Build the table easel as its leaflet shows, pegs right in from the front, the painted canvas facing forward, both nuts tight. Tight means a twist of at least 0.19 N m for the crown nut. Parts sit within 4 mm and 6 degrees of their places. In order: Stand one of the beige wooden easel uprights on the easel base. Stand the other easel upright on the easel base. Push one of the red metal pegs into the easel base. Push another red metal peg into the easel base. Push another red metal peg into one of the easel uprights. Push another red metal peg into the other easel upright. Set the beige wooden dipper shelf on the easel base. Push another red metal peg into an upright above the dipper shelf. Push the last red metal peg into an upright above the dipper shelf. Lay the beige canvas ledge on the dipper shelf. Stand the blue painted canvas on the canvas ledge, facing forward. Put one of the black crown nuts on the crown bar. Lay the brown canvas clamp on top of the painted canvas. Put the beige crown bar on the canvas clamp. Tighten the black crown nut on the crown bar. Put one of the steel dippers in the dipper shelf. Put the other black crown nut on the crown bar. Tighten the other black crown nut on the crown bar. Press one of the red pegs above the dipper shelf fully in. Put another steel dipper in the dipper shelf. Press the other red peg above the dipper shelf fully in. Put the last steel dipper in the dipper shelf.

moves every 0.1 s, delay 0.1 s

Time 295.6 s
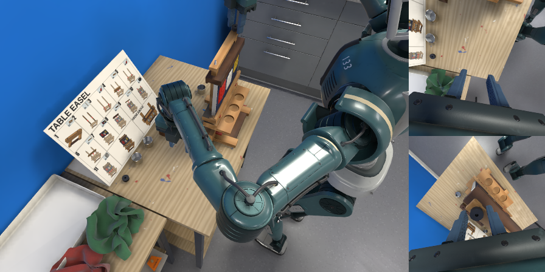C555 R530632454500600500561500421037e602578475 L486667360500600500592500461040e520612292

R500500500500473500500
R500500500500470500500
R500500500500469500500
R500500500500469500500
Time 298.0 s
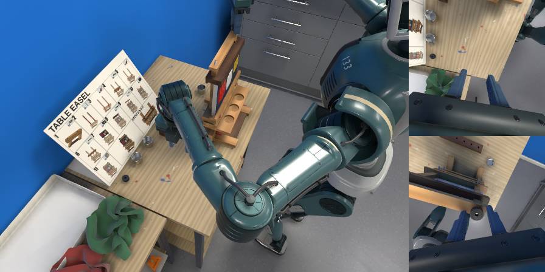C555 R530632454500600500479500598037e597594482 L486667360500600500592500461040e520612292

R500500500500469500500
R500500500500474500500
R500500500500486500500
hold
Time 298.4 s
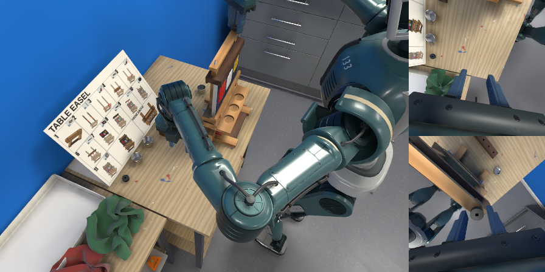C555 R530632454500600500442500581037e597596482 L486667360500600500592500461040e520612292

hold
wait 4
R500500500500500500494
hold
hold
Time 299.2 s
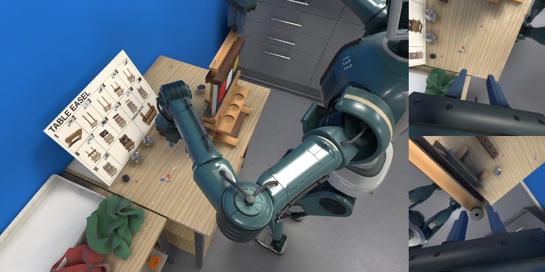C555 R530632454500600500442500581032e597596482 L486667360500600500592500461040e520612292

R500500500500500500494
hold
R500500500500500500494
hold
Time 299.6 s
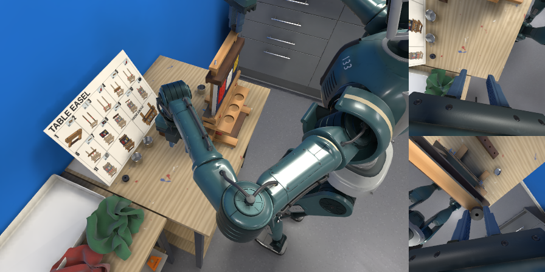C555 R530632454500600500442500581025e597596482 L486667360500600500592500461040e520612292

hold
hold
R500500500500500500494
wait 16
R501500500500506500500
R501500500500521500500
R500501500500534499500
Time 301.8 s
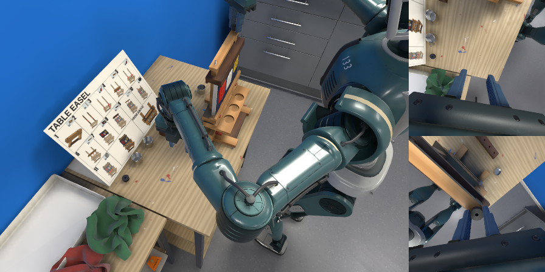C555 R530632454500600500448500585023e597596483 L486667360500600500592500461040e520612292

R500501500500539499500
R500500500500540500500
R500500500500540500500
R500500500500540500500
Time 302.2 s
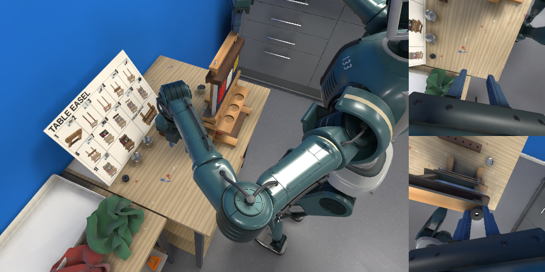C555 R530632454500600499496501600023e597595482 L486667360500600500592500461040e520612292

R500500500500540500500
R500500500500540500500
R500500500500540500500
R500500500500540500500
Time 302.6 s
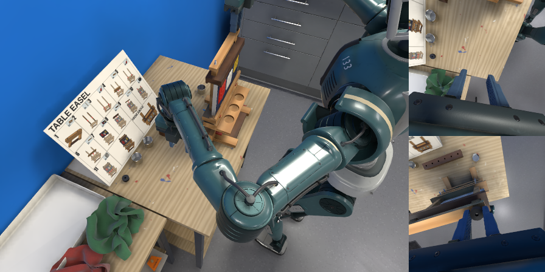C555 R529632454500600499553501585023e597595482 L486667360500600500592500461040e520612292

R500500500500540499500
R500500500500540499500
R500500500500540500500
R500500500501540500500
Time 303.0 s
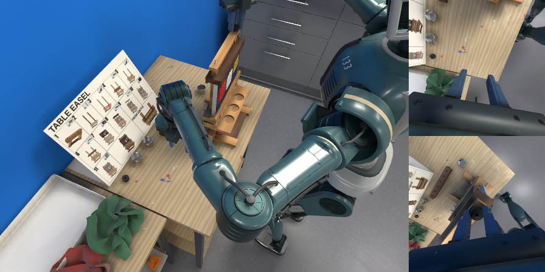C555 R529632454500600499592501540023e597594482 L486667360500600500592500461040e520612292

R500500500501539499500
R500500500500539499500
R500500500500540500500
R501500500500540500500
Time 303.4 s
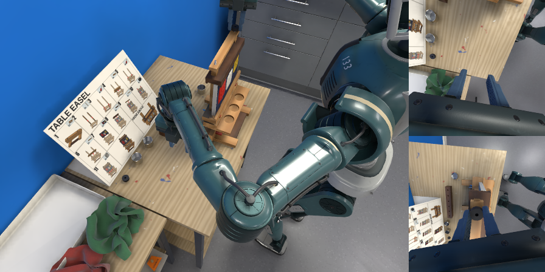C555 R529632454499600500598500482023e598593482 L486667360500600500592500461040e520612292

R500500500500540500500
R500500500500540500500
R500500500500534500500
R500500500500518500500
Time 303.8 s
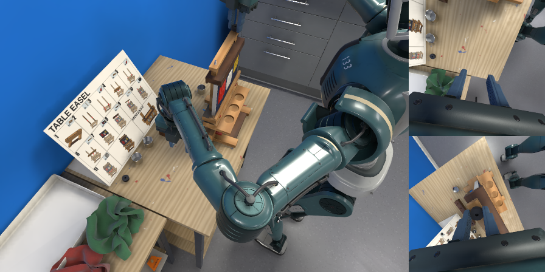C555 R530632454499600500566501425023e598591482 L486667360500600500592500461040e520612292

hold
hold
R500500500500500500514
hold
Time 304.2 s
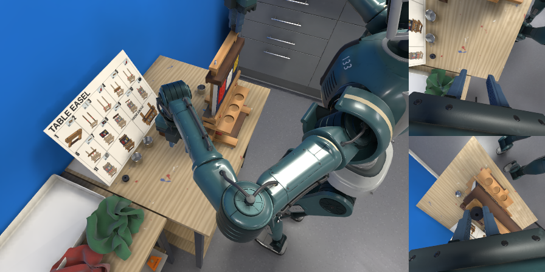C555 R530632454499600500559501419023e599591482 L486667360500600500592500461040e520612292

hold
hold
hold
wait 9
R500500500500495500500
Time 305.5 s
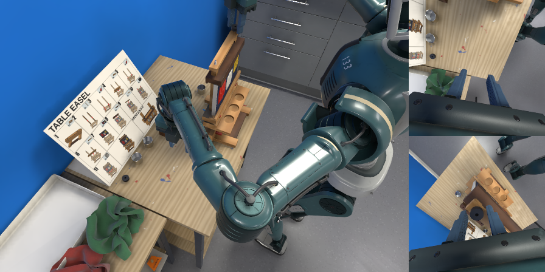C555 R530632454499600500559501419037e599591482 L486667360500600500592500461040e520612292

R500500500500483500500
R500500500500474500500
R500500500500470500500
R500500500500469500500
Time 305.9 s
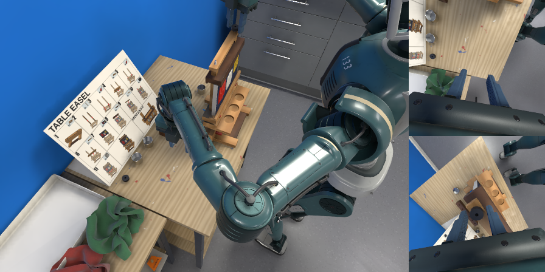C555 R529632454499600500575501434037e598593482 L486667360500600500592500461040e520612292

R500500500500469500500
R500500500500469500500
R500500500500469500500
R500500500500469500500
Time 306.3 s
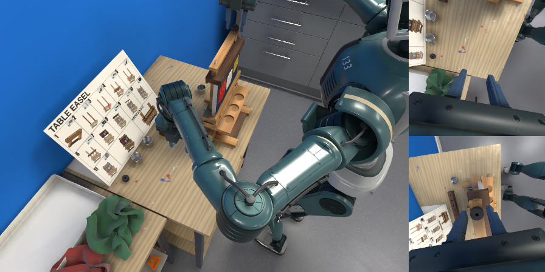C555 R529632454499600499597501475037e597595483 L486667360500600500592500461040e520612292

R500500500500469500500
R500500500500470500500
R500500500500470500500
R500500500500469500500
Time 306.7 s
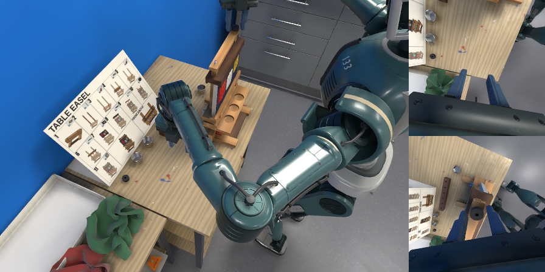C555 R529632454499600499596501526037e596597483 L486667360500600500592500461040e520612292

R500500500500469500500
R500500500500469500500
R500500501500469500500
R500500501500469500500
